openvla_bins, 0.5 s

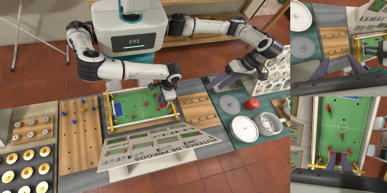R 87 23 815, -9 45 89, -23 -88 43, 20. L 349 -50 744, -40 49 77, -88 1 -47, 76. Base. Camera 747, 8 -46 -89

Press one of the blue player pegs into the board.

125 112 94 128 128 128 40 128 128 128 128 128 128 152 128 128 128
